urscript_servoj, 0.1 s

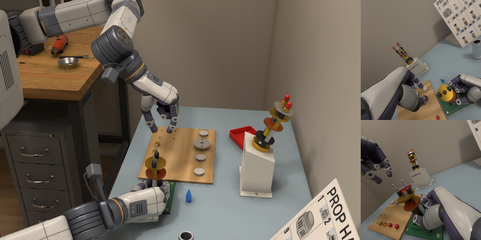R joints 21 50 -40 106 94 -16 27, 539 -107 864, 5 93 -36, 99 -1 12, 7, tips 22 31 124, 17 63 125, 6 43 72, -10 40 64, -21 39 58. L joints 104 12 -95 98 65 -84 89, 549 -57 999, 2 0 -100, -100 0 -2, 10, tips 15 -29 124, 15 -64 125, 6 -43 74, -10 -40 66, -22 -39 59. Torso joints 629. Base. Camera 677 -841 1475, -9 86 -50, 99 11 1
servoj([0.3726, 0.8739, -0.7066, 1.8565, 1.6432, -0.2813, 0.4799]) # right
rq_move(236) # right
set_thumb([0.022, 0.031, 0.124]) # right
set_index([0.017, 0.063, 0.125]) # right
set_middle([0.006, 0.043, 0.072]) # right
set_ring([-0.010, 0.040, 0.064]) # right
set_little([-0.021, 0.039, 0.058]) # right
servoj([1.8184, 0.2042, -1.6655, 1.7109, 1.1379, -1.4616, 1.5495]) # left
rq_move(228) # left
set_thumb([0.015, -0.029, 0.124]) # left
set_index([0.015, -0.064, 0.125]) # left
set_middle([0.006, -0.043, 0.074]) # left
set_ring([-0.010, -0.040, 0.066]) # left
set_little([-0.022, -0.039, 0.059]) # left
set_torso([0.629])
set_base([0.000, 0.000, 0.0000])

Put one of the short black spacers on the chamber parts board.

servoj([0.3744, 0.8678, -0.7211, 1.8393, 1.6303, -0.2908, 0.4816]) # right
rq_move(233) # right
set_thumb([0.015, 0.030, 0.124]) # right
set_index([0.015, 0.063, 0.125]) # right
servoj([1.8046, 0.1465, -1.6725, 1.6881, 1.1287, -1.4695, 1.5856]) # left
rq_move(227) # left
set_thumb([0.015, -0.028, 0.124]) # left
set_index([0.015, -0.065, 0.125]) # left
set_ring([-0.010, -0.041, 0.066]) # left
set_little([-0.021, -0.039, 0.059]) # left
set_torso([0.628])
